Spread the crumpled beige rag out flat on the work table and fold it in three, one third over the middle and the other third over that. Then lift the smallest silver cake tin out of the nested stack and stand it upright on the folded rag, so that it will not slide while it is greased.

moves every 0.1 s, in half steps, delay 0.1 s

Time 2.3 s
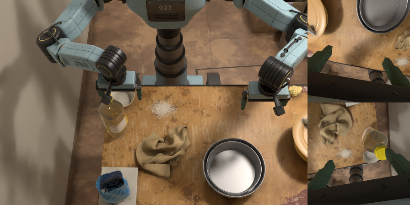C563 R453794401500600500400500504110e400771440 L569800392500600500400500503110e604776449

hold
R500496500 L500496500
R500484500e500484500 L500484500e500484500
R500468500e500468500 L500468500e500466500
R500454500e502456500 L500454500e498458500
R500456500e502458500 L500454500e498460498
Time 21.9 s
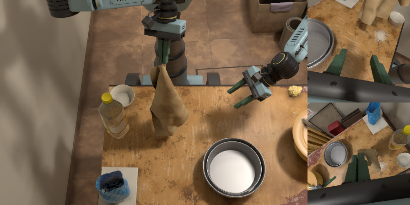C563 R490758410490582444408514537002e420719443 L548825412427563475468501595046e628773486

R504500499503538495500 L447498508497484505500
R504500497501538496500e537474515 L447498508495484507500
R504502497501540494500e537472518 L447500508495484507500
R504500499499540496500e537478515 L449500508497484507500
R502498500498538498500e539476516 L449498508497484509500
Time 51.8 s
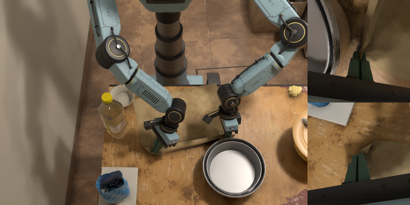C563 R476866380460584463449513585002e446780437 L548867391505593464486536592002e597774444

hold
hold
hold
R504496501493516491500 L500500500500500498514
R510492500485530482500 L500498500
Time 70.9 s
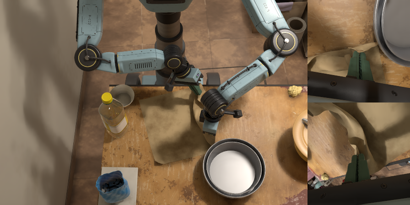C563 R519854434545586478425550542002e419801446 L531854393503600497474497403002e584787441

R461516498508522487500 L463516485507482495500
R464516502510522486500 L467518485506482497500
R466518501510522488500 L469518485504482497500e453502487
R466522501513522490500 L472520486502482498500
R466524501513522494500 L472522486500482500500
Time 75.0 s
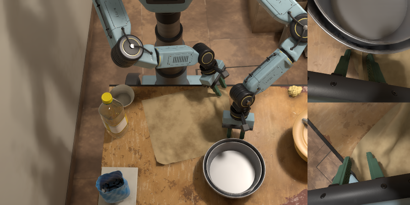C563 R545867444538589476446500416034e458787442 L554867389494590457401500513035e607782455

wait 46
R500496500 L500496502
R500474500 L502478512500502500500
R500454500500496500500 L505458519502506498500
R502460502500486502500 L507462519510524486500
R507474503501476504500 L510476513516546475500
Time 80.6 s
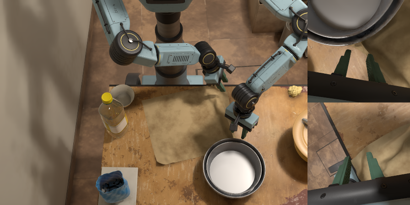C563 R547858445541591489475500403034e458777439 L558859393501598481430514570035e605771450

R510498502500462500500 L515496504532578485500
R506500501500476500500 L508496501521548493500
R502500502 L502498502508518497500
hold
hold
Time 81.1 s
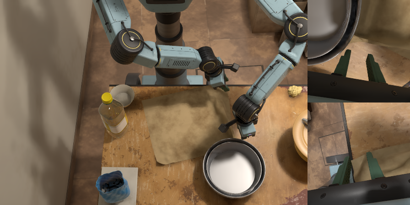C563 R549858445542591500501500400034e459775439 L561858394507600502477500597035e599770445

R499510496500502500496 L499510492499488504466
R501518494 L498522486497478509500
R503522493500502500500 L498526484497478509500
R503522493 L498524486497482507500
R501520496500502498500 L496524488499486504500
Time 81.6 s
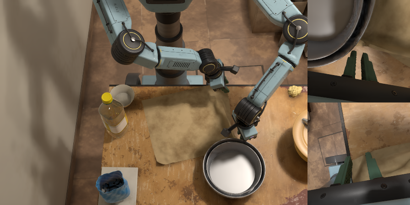C563 R550862444542591500499500400030e460779440 L561862391502600501464500593000e598774445

R500520498 L495526493499490504500
R500522498 L497526494
R500520500 L499524494e487508494
R500512500 L497514496
hold
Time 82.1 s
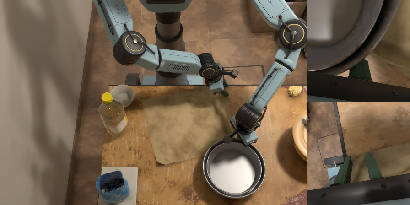C563 R550867444542591499499500400030e461782441 L560869390500600500458500591000e595777444

hold
hold
hold
R502502500 L500502500
R502504500 L500506500
R502506500 L500508500
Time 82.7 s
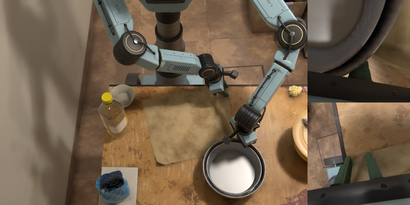C563 R550868444542591499498500400030e461782442 L560869389500600500459500591000e594777444

R502506500 L500508500
hold
R502508500 L502508500
L506508501
R500506498500500500490 L512508500
R501506494 L516508500
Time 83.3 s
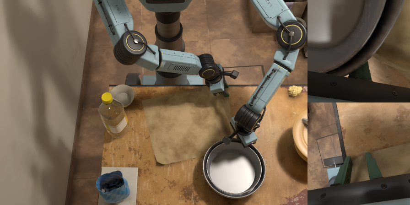C563 R550868444543590499499500400030e461782442 L560869389499600499459500591000e595777444

R500506490500500502490 L518508499
R500508488 L516508501
R500506486500500500492 L516508501
R500506484500500500492 L516508500
R500508486500502502495 L516508500
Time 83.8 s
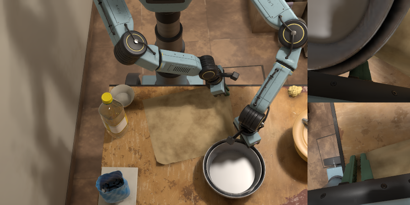C563 R550868442543590500499500400006e461783442 L563869389499600499459500591000e596777445

R498508490
L507508503
hold
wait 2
L502496502
L501490504502498500528
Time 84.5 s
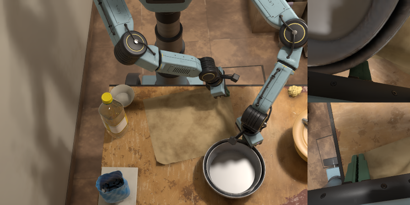C563 R550868441543591500498501400002e461783442 L565869389499600499459500591000e597777445

L495488507502496500500
L492492511502494498500
L490494514500492498500
L490494512500492500500
L491496507502494500500
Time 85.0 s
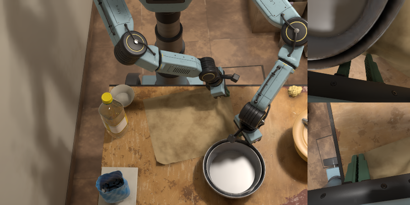C563 R550868440543591500498501400002e461783442 L564867391501600500455500589028e598776446

L496500503
hold
hold
hold
L500510498
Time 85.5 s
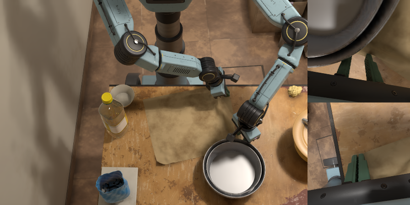C563 R550868440542591500498501400002e461783442 L562866392501600501452500588028e598775446

L500518498498502502500
L500514498
hold
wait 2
L500502500
L500506500
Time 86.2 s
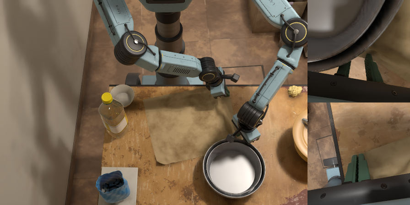C563 R550868440542591500498501400002e461783442 L562869392500600500453500588028e598777446

L500508500
L500508498
L500510500
L502508500
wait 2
L500508502500500500491
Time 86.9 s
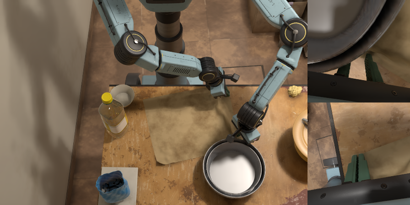C563 R550868440543590500498500400002e461783442 L562869392500600500453500588028e597777446

L499508506
L497508509500500500490
L498508510502500500494
L496508513502500500491
L498508510502500500493
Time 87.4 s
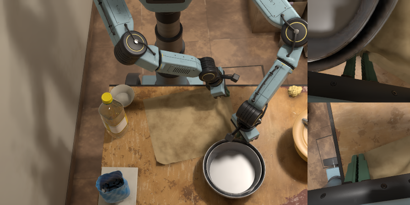C563 R550868440543591500498501400002e461783442 L561869393499600500453500588008e598777446

L499508508
L501508506502500500495
hold
L501508504
hold
R493496495502504498500 L494496503502498498500
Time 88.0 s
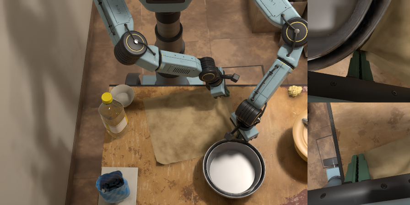C563 R550868440543591500498501400002e461783442 L561869394499600500453500588002e598777446

R487478492503510495500 L482476503501492496500
R481460493507514493500 L469456497501488496500
R475456496509518491500 L465450495501486494500
R470462492512522488500 L463458496501482492500
R464470489516526487500 L461468494501478492500
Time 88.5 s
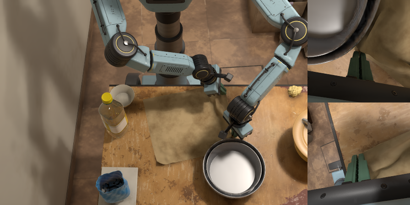C563 R545859438549587499484508402002e451778437 L553859394505600501443502582002e595773443

R458474488518528485500 L455476495501476492500
R452478489518528483500 L448478494500476490500
R446484490520528483500 L444482491500476490500e445492470
R439490487520528485500 L440490489498474490500e439494471
R437496488520526485500 L437496488499476492500
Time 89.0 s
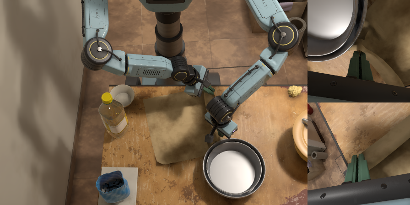C563 R532854435560580498463526411002e433780435 L540854392512599503427507568002e586771437

R437504488520524485500 L437504488499478492500
R440512489518522487500 L438512490497480492500
R442518489516518487500 L440520489497484492500
R446522490513514490500 L446524490499488494500
R450526492509510493500 L452526489499490496500
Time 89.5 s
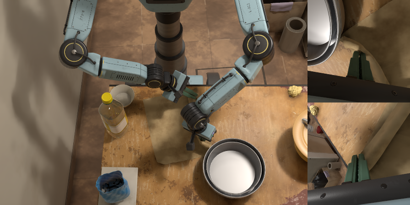C563 R514857432570571498450547427002e408786441 L522858388520598505416514552002e562776431

R458528492507508495500 L458526490498492498500
R462528492506506497500 L462528492498494498500
R471520494504504499500 L473522494
R486510498 L488510498
hold
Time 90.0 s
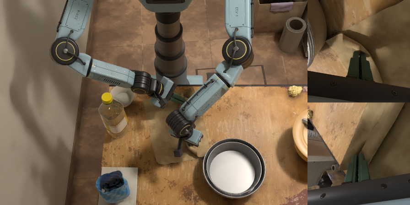C563 R505862430572569497448551432002e403786444 L514864386521598504414516549002e550781432

hold
hold
hold
R525486504502502502500 L521484507498496502500
R552470506507504505500 L546468511497492505500e574468494
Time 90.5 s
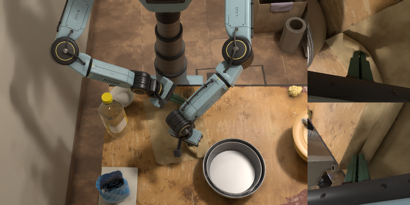C563 R506862430571570497447551432002e403786444 L514863386521598504414516548002e551781432

R562466507507506507500 L559464513497490507500e585462499
R562468507505506505500 L559466517499490506500
R566474508505508505500 L562472519499490504500
R572480509505508505500 L568478518497490505500
R576484508505508507500 L574484519497492505500
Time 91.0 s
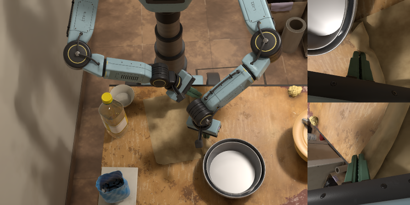C563 R525854433567574497440552439002e418789440 L532854391515599502409513539002e577772434

R572484507505506505500 L570486519499492504500
R543490505503504504500 L542490512
R512496502 L513496504
hold
hold
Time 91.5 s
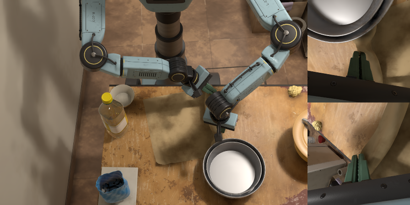C563 R535851434565576497436552443002e428790439 L542852394513599502407511536002e587770438

L502502500
hold
R500500500
hold
hold
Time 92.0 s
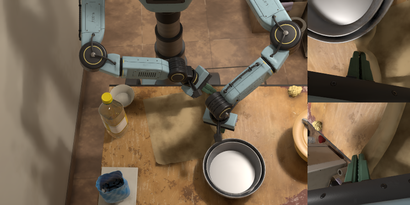C563 R535851434565576497436552443002e428790439 L542852394513599502407511536002e587770438

hold
R479508495503502495500 L479506497500496498500
R458514490505504491500 L458512492501492494500
R449516488506506489500 L450516490501492492500e442508479
R452518489507506491500 L452518491499492494500e442508481
R456520491507506493500 L458520492499492496500
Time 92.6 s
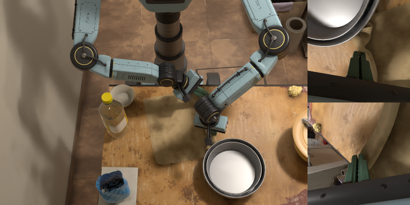C563 R525855432570572497438558447002e417792441 L532855392518598504406516530002e576773434

R458524490507506495500 L458524492499492496500
R458528490508506497500 L456526493499492496500
R462526492506504497500 L460524492500492498500
R477516495504502497500 L477516497
L494506499498498500500
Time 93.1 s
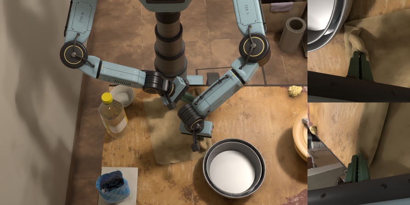C563 R516861430572569498438563453002e410793444 L523861390520598505405518524002e564777432

hold
hold
R494498501490492502500 L493498497502514500500
R488496504482484501500 L489494494506526499500
R486496504482482501500 L489494494506528499500
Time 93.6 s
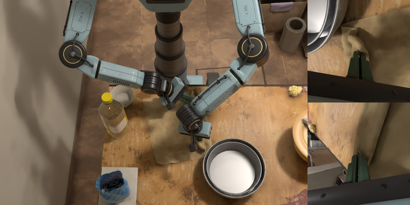C563 R515861430572569498440561448002e409792444 L522861390520598504407518531002e563778432

R488496502484484500519 L489496494504524501519
R492496501490490500500 L493498495502514502500
R492500501496496501500 L493500497
R482500501 L483500497
R469500499 L470500492
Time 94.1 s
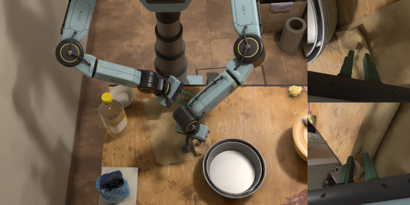C563 R512860430572570498446554436021e407789443 L519861388520598504412517544021e559778432

R463500498 L466500489
R465496497500500500509e476476500 L466496489500500500509
R471482498e476472500 L472482490
R480464499 L479464493
R486448500 L487446496
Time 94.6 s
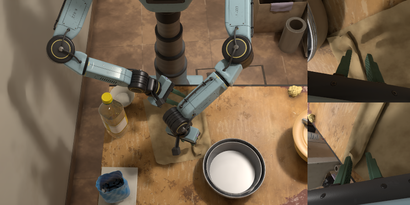C563 R502856430572570498446554436030e398783444 L510856385520598504412517544030e550777431

R492440499 L492440499e509462491
R498460500 L498460498
R500488500
hold
hold
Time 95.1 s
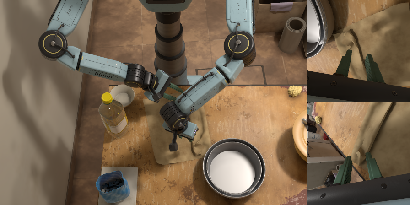C563 R501847429572570498445554436030e395778444 L509848385520598504412516544030e551772430

R531518505512508526470 L523516506503528508470
R560536509522520553500 L545530513506556515500
R576538506522526563500 L559536515507566519500
R570536505518528564500 L555536514505564519500
R556534505513530557500 L543536514502558516500e563508514
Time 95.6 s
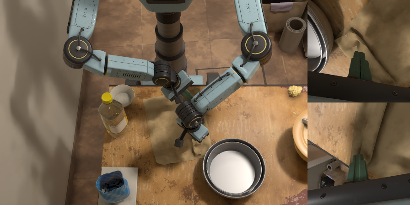C563 R516855431536593502416533456000e426777435 L520855388509600502439504579000e568775432

R544536507510528549500 L536538509500552512500
R529538504504526540500 L525540504502540510500
R514538500498522529500 L512542502501528506500
R497532496497516519500 L496534499499520504500
R485524496498510510500 L485524496498512502500
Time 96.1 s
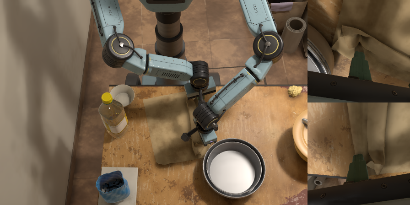C563 R522865432503600501403503478000e453780438 L525866390501600501470500595000e574779435

R475512496497506505500 L477512494500506500500
R465506493498502502500 L470504492
R461498494 L465498493
R461496494 L464494491500500502500
R459498496 L464496489499500504500
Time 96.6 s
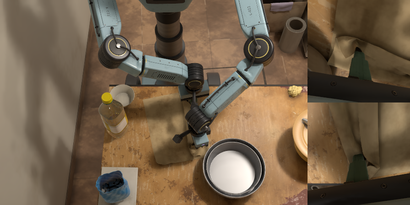C563 R513867430500600500402500480000e446779436 L517867388500600501473499596000e566781434

R457500497 L462500488499498506500
R453504495 L458504488498500510500
R453504495 L458504488498500512500
R451504496 L456502489498500514500
R450500494500502500530 L455498487497500517530
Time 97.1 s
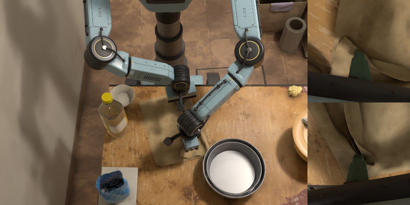C563 R500867429500600500402500480000e434777435 L506867384490600499473498596000e559784434

R454484493500512500500e459478494 L456484489495500519500e496496499
R458468492502526500500 L460468492495502519500
R465450493502538500500 L464448491495504521500
R471442496500544502500 L470442492495504521500
R484462499500530502500 L483462497496504513500
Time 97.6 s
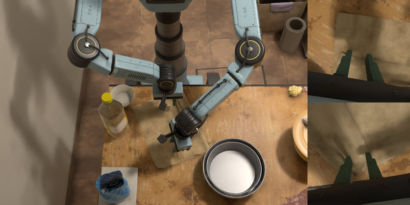C563 R490859427501600500400501503030e424772434 L496859382474596495475498597030e560783433

R496488499 L494488501
L498500500
hold
R502502502500504500470 L500500500
R512514512500520500500 L495500497498498502500
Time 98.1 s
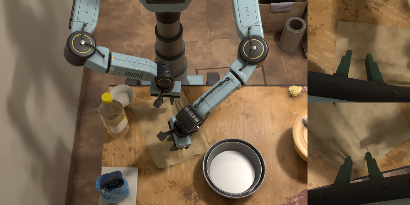C563 R489856427500600500401500513027e422769434 L494856381470595495476498597030e562781433

R523528521500536500500 L491502491497496507500
R523534521500542500500 L488504488497496507500
R515534518500540500500 L486504488497496507500
R497530517500532500500 L484504488497496507500
R480524517500524500500 L484504486497496509500
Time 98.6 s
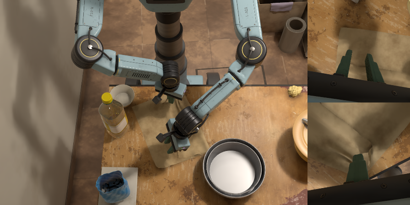C563 R493864432500600500411500546000e426776435 L491857378465593491473499596030e561783433

R469514521500514500500 L483504484497494509500
R461508524500508500500 L484504486497494509500
R457504525500508500500 L482504487497496509500
R457502521498510500530 L483504484495494509500
R455490507493520507500 L481504485495494509500
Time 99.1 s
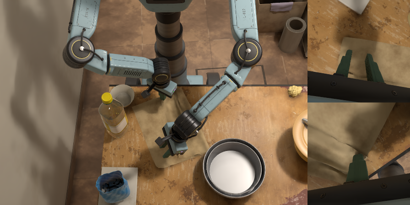C563 R484866438500600500416500555000e418777436 L487858375459590487469499595030e558786434

R452478493488532514500 L484504486497496509500
R450474479484538517500 L486506488497496507500
R448476468483542519500 L488506490497496507500
R447484458485542521500 L489508492
R446494450487540520500 L493510493499498504500
